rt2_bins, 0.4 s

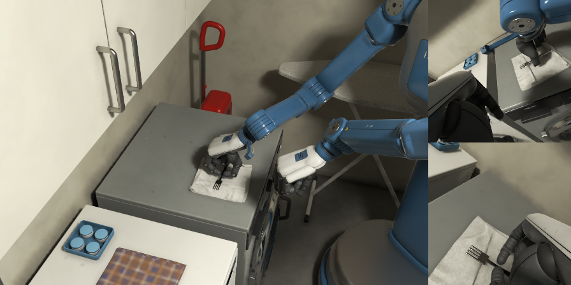R 713 -335 870, -1 0 -100, 70 -72 -1, 0, tips 26 51 154, 26 80 157, 9 64 89, -15 61 79, -31 60 72. L 611 -65 987, -1 0 -100, -87 50 1, 20, tips 22 -37 176, 22 -96 178, 9 -62 105, -14 -57 93, -30 -55 85. Camera 1300 740 2044, -35 -68 -64, -89 46 0

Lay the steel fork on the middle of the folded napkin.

0 128 128 122 128 128 128 254 128 128 128 128 128 128 128 128 128 128 128 128 128 128 128 128 128 128 128 128 128 217 128 128 128 128 128 128 128 128 128 128 128 128 128 128 128
